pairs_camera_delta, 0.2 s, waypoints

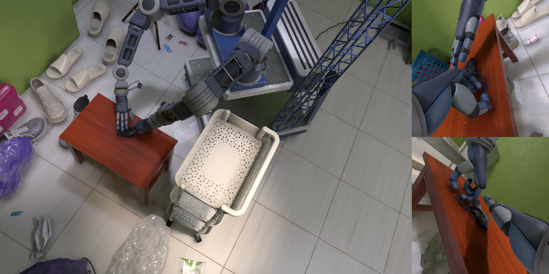R -381 -89 1616, -8 67 74, 9 74 -66, 24, tips 47 87 62, 22 120 82, 4 127 89, -14 121 82. L -291 -33 1612, -10 40 91, 99 -2 12, 7, tips 15 -25 90, 15 -54 91, 5 -37 62, -8 -34 55. Camera 1842, 16 -40 -90

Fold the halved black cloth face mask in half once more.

R: grip=+1 thumb thumb_x=+0 thumb_y=+0 thumb_z=+0 index index_x=+0 index_y=+0 index_z=+0 middle middle_x=+0 middle_y=+2 middle_z=-3 ring ring_x=+0 ring_y=+0 ring_z=+0 | L: position x=+2 y=-3 z=-6 rotation rx=+0.1 ry=+0.4 rz=-0.2 grip=-1 thumb thumb_x=+0 thumb_y=+0 thumb_z=+0 index index_x=+0 index_y=+0 index_z=+0 middle middle_x=+0 middle_y=+0 middle_z=+0 ring ring_x=+0 ring_y=+0 ring_z=+0
